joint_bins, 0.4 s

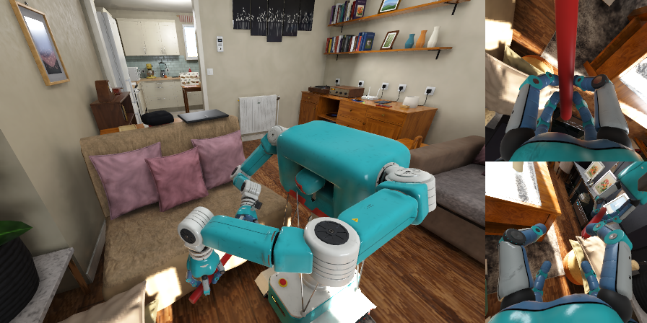R joints 34 33 -49 129 -165 52 -49, 425 -12 725, 57 72 -39, 72 -67 -19, 79, tips 0 -46 123, 46 0 123, 0 46 123, -46 0 123. L joints 93 28 -76 62 -90 85 -142, 584 70 729, 0 0 -100, -97 26 0, 26, tips 0 19 122, 19 0 122, 0 -19 122, -19 0 122. Torso joints 241. Base. Camera 650 443 1293, -41 -79 -45, -88 47 -2

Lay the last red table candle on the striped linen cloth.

126 127 128 124 132 119 118 161 128 128 128 128 128 128 128 128 128 128 128 128 127 125 127 123 127 126 112 22 128 128 128 129 128 128 128 128 128 128 128 128 127 128 128 128
